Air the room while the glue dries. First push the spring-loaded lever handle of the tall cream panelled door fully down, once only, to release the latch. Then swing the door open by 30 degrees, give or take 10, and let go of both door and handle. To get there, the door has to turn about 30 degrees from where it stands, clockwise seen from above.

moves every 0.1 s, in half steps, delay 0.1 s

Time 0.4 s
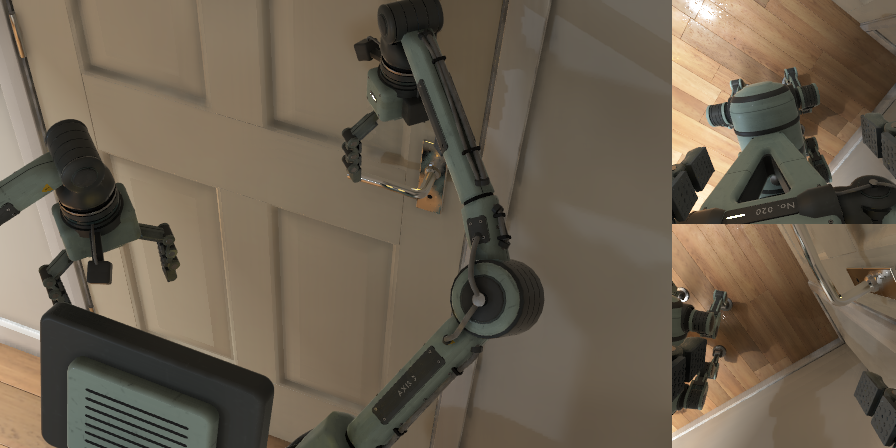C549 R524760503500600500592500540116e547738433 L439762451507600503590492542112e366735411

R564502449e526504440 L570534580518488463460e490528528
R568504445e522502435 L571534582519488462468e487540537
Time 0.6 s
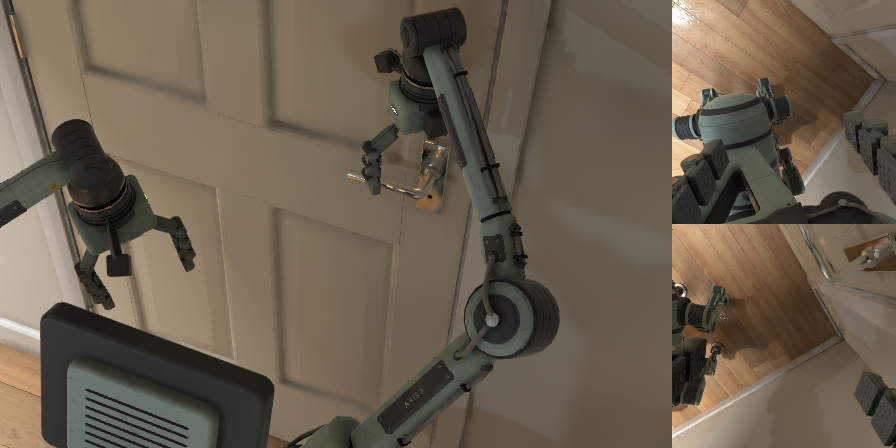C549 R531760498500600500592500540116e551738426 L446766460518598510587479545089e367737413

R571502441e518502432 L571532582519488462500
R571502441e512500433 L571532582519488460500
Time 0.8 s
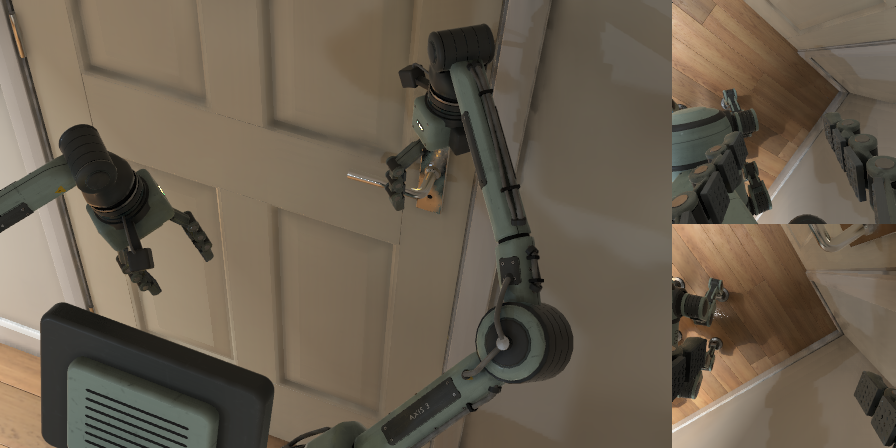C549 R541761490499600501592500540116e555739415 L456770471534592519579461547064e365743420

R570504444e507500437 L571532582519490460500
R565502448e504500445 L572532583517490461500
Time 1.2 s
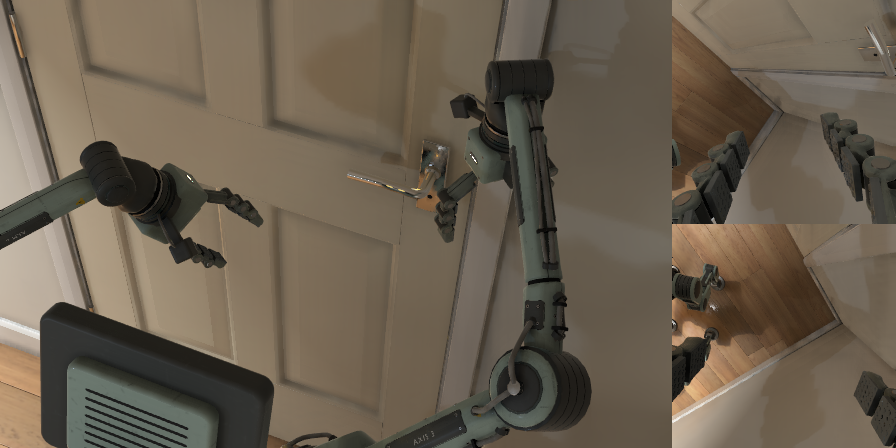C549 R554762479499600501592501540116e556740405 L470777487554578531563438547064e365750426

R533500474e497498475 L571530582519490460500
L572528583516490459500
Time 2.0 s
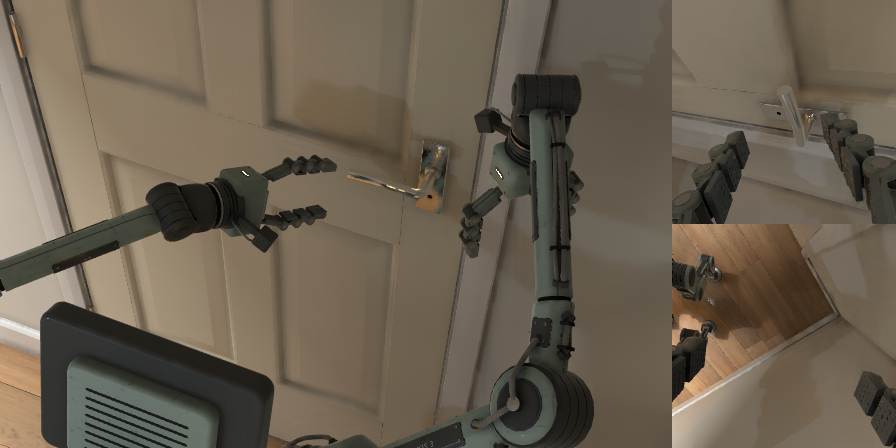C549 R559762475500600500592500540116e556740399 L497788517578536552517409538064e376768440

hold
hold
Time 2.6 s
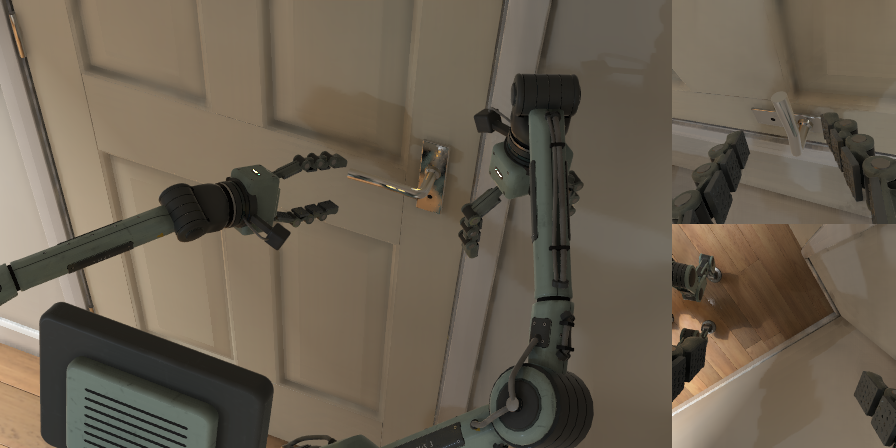C549 R559762474500600500592500540116e556740399 L502789521577534553515408537064e381770442

L562526542500496500460
L547520533500496500460
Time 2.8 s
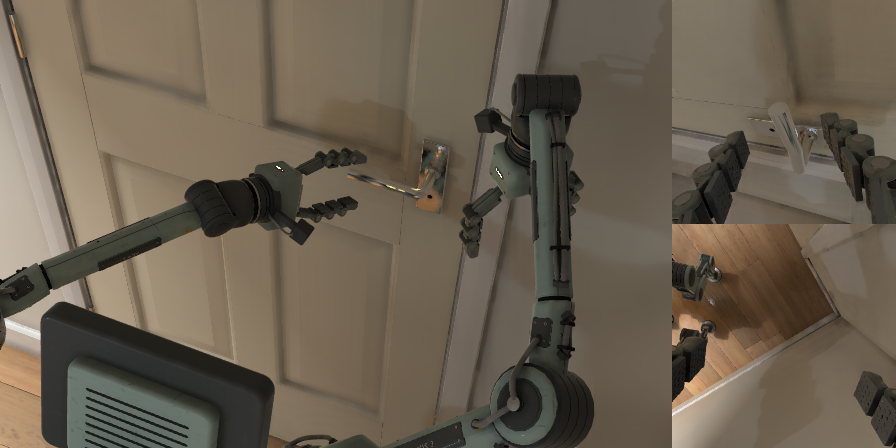C549 R559762475500600500592500540116e556740399 L509792526577535554515408537064e389773444

L530512522502496499460
L515506511502498499460
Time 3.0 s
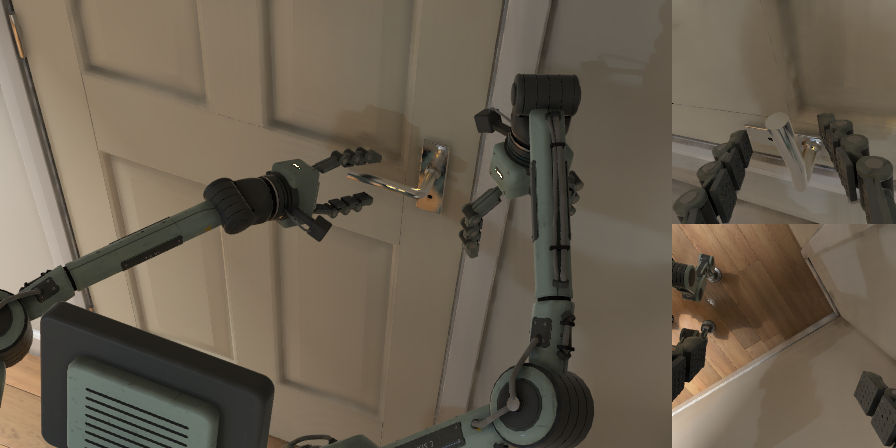C549 R559762475500600500592500540116e556740399 L514794529576535555515409538053e397777446

L504502505500498500460
L501500502500498500466
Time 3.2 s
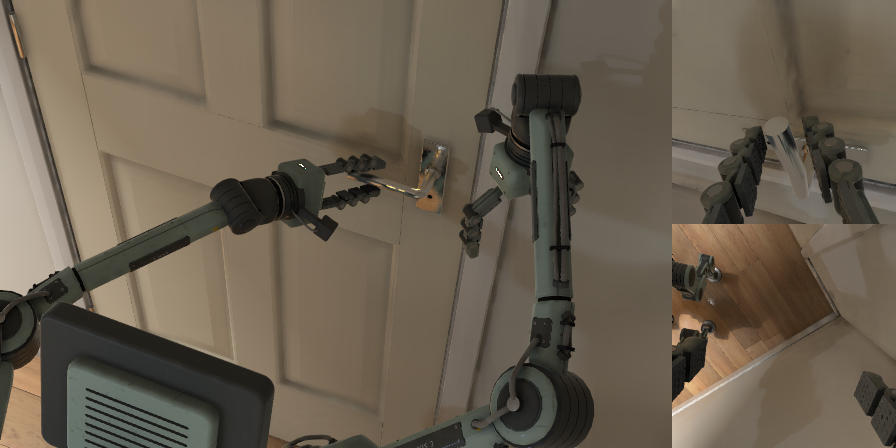C549 R559762475500600500592500540116e556740399 L515795530576535556514408537026e400778446

hold
hold
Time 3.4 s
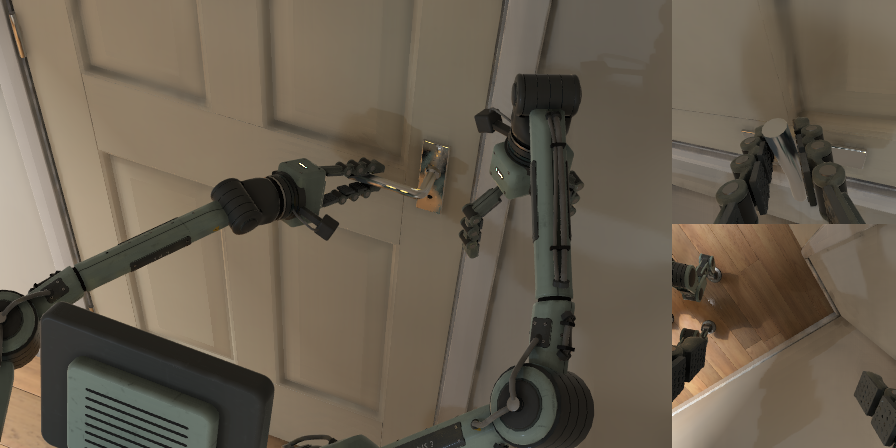C549 R559762475500600500592500540116e556740399 L515795530575534556514408537016e400777446

hold
L502512499496502489500
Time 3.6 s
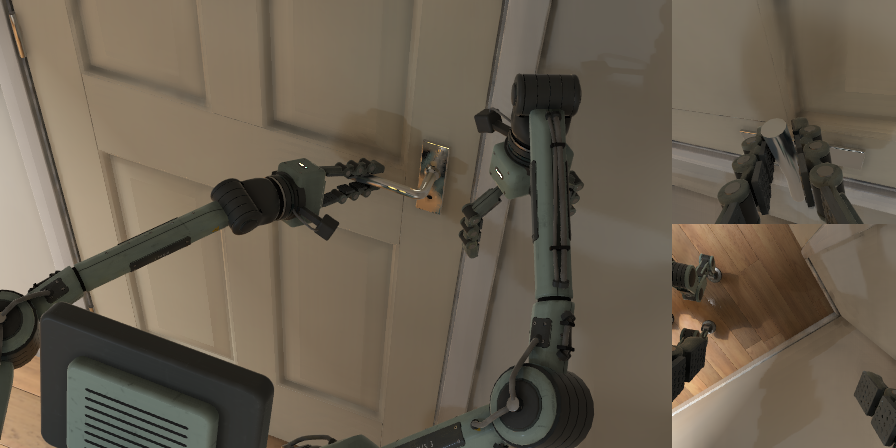C549 R559762475500600500592500540116e556740399 L515794530575534556513408538015e400777446

L502524499490502474500
L506536498486502465500
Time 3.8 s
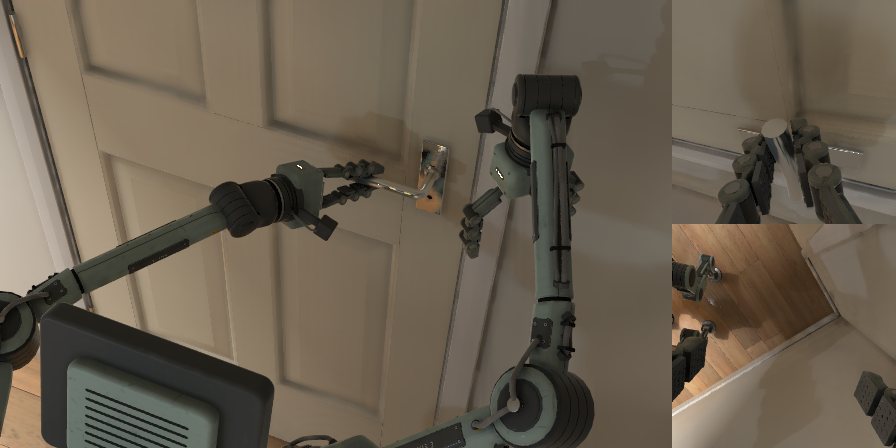C549 R559762474500600500592500540116e556740399 L515796530578530555507409540014e399778446

L507542497484502459500
L512542493482502455500
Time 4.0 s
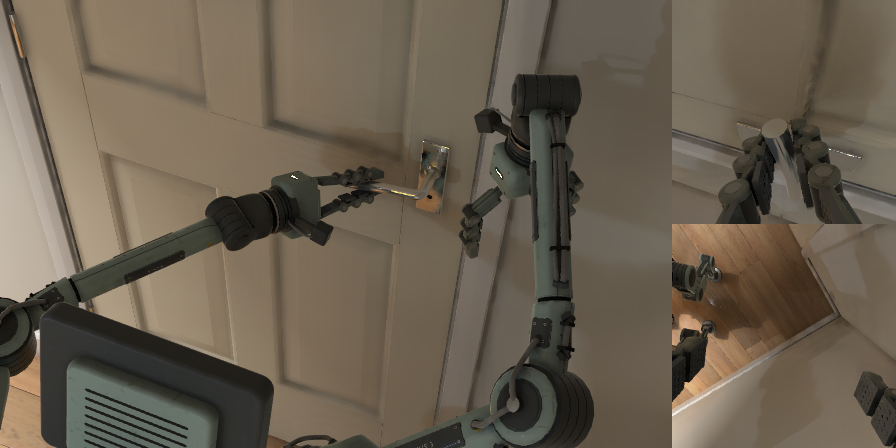C549 R559762474500600500592500540116e556740399 L516799530582520554492411546014e397784447

L514542492483500457500e499554509
L516538491484500461500e507554506
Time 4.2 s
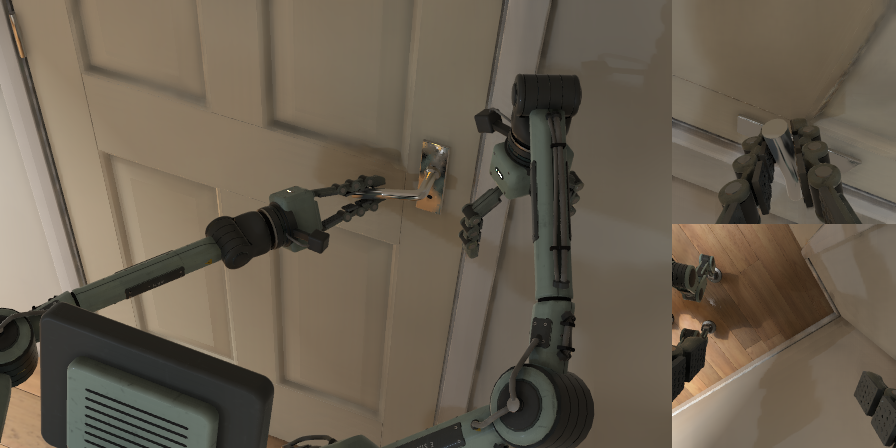C549 R559762475500600500592500540116e556740399 L517803529585508552476418552014e395792449

Re501500502 L519534493486500465500e512568502
L517528493486500471500
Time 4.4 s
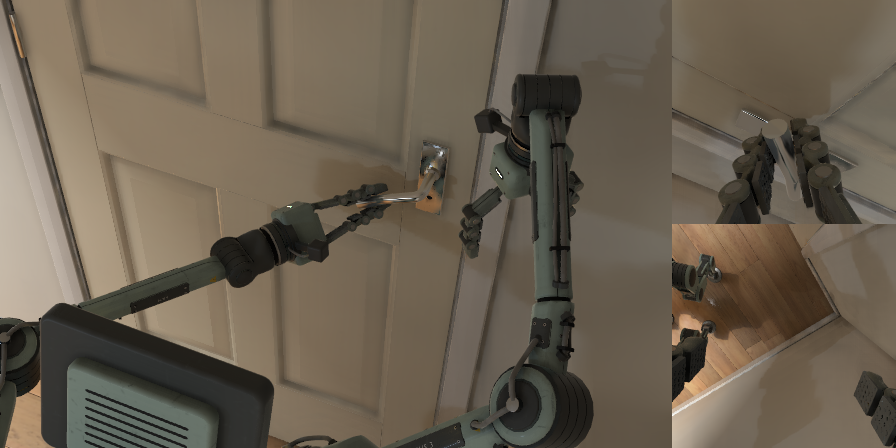C549 R559762474500600500592500540116e556740399 L518806528585498552463426556014e396798449

L516524496490500480500
L510516498494500491500
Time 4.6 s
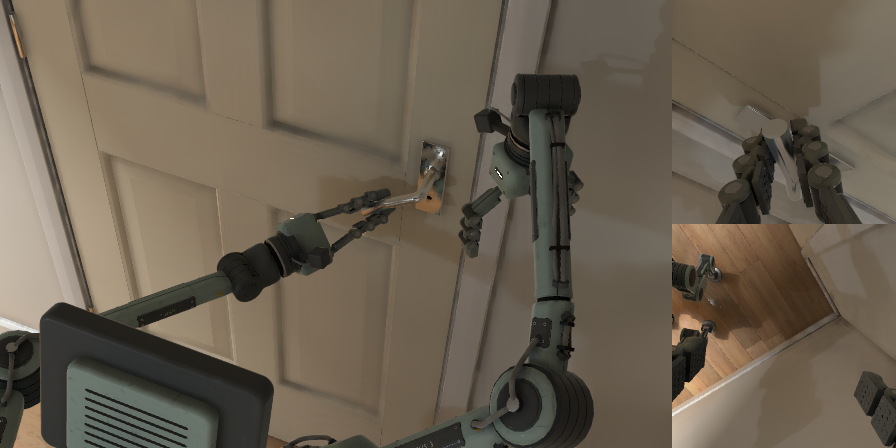C549 R559762475500600500592500540116e556740399 L520808528585490552455433559014e397805449

hold
L507514497497502499500
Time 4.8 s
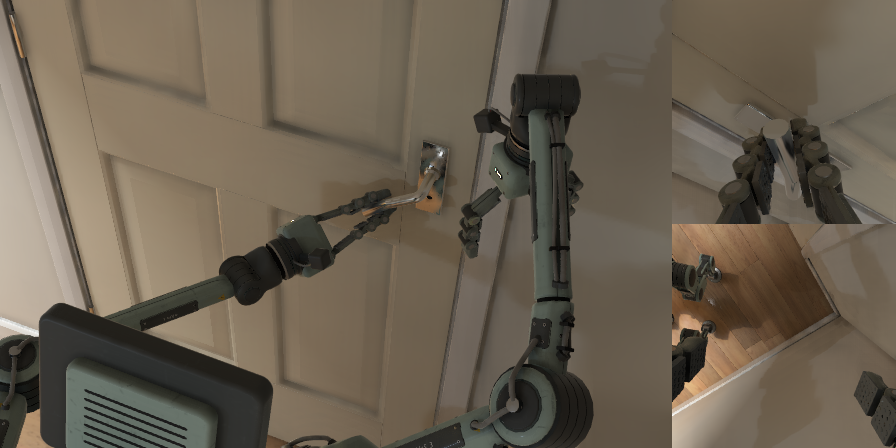C549 R559761474500600500592500540116e556740399 L520808528584489553454434560014e398807449

hold
hold
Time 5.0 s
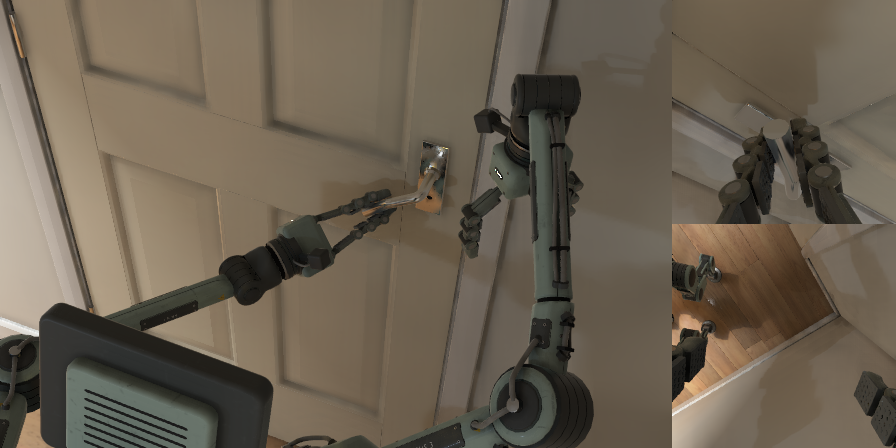C549 R559762474500600500592500540116e556740399 L520808528585489552454434560014e398807449

L503514490498502501500
L498514479499504503500
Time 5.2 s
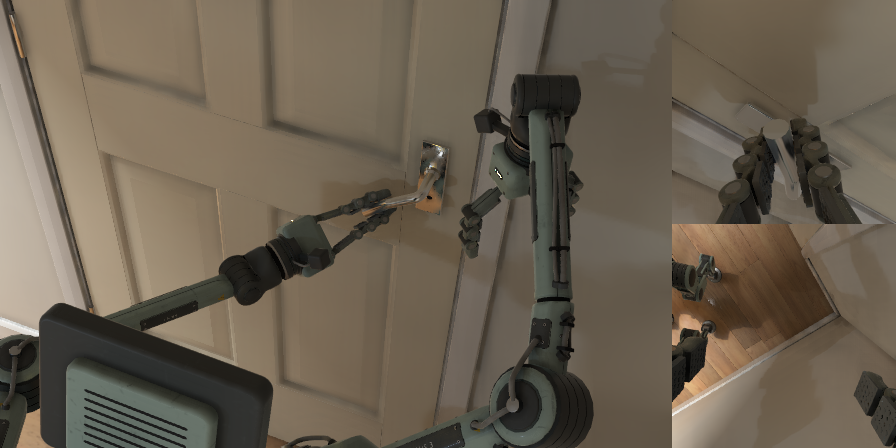C549 R559762474500600500592500540116e556740399 L520808528585489552454434560014e398807449

L488512464500506504500
L478510451501510508500
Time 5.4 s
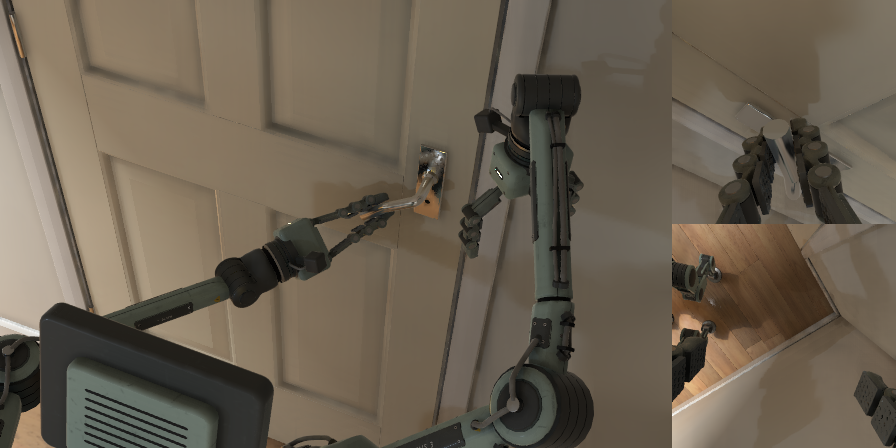C549 R559762474500600500592500540116e556740399 L519808525586489550456434561014e396807449

L460502438507514519500
L447492431514514529500
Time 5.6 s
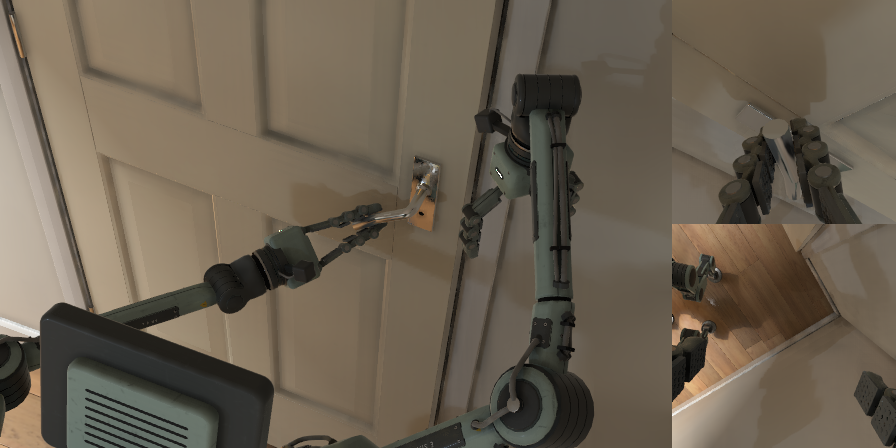C549 R559762475500600500592500540116e556740399 L515808519588491547460433562014e390807449

Re501500502 L443488432518514534500e414478485
L443488437518516534500e421534480
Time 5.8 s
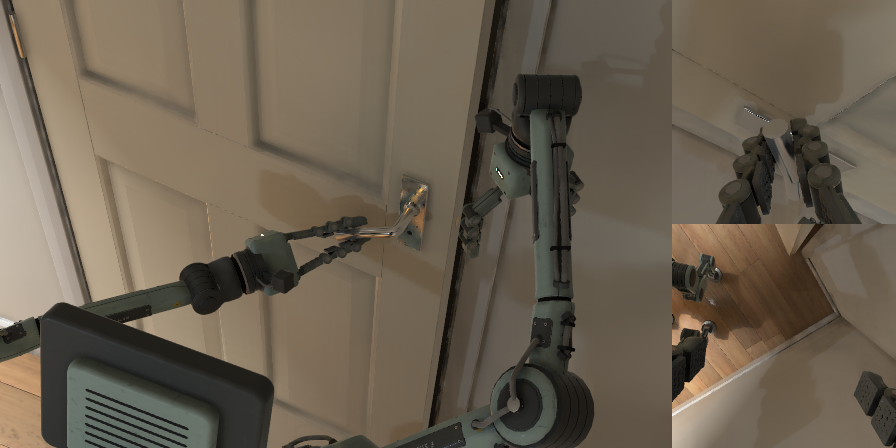C549 R559762474500600500592500540116e556740399 L508806511591499541472425560014e380800448

L441486437520516535500e429526479
Re497496497 L435482433525518535500e429496474
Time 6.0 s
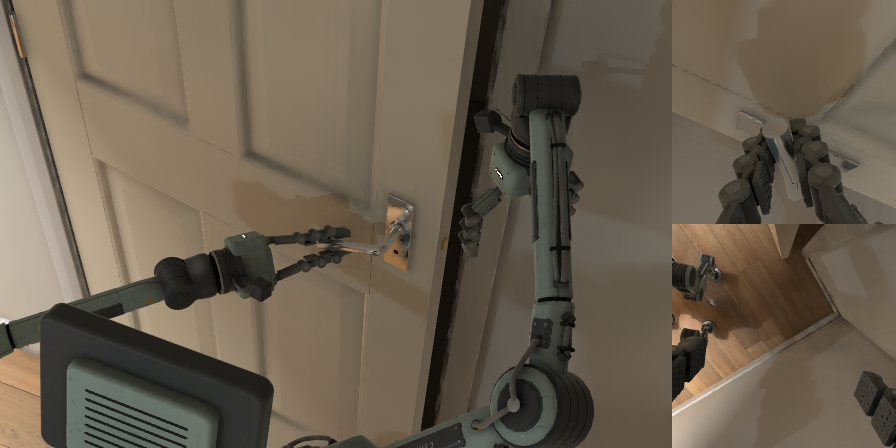C549 R559762475500600500592500540116e556740399 L502803504593508536486419557014e370803445

L429478429527518536500e431480472
L424476429530518538500e433466466
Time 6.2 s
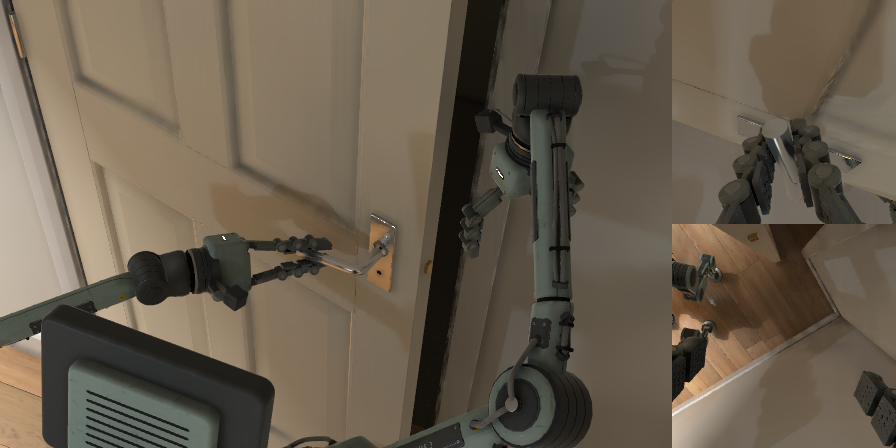C549 R559761475500600500592500540116e556740399 L494800496594518531500413549014e362802443

Re500504500 L425482431525520531500e437476465
L427488434520520524500e440492463
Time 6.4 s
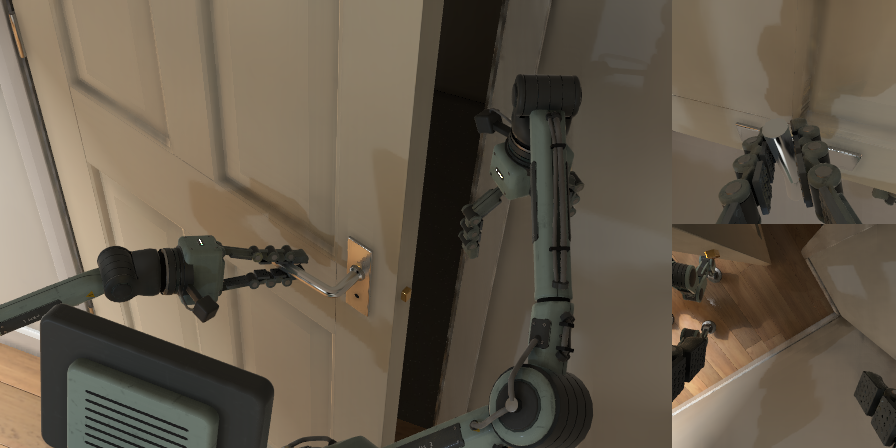C549 R559762474500600500592500540116e556740399 L485797487593526526515409540014e354799439

L429494440516518517500
L430502444507516508500
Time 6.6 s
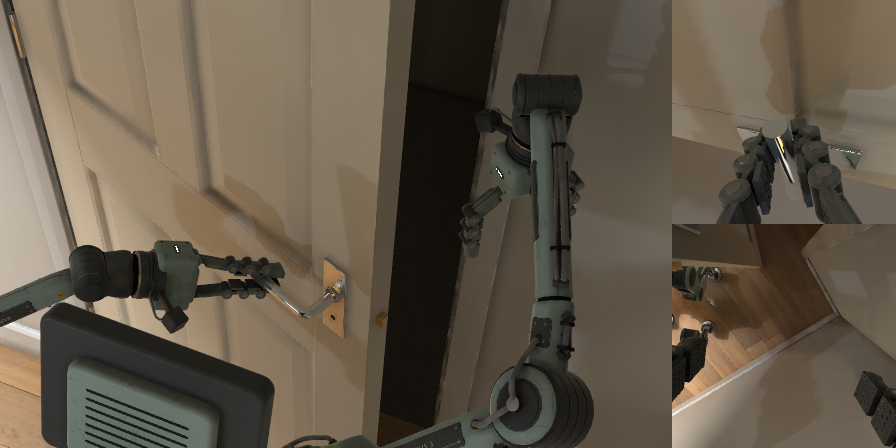C549 R560762474500600500592500540116e556740399 L477794480592532521524408532014e347797434

L436504452506516504500
L447504463506514504500
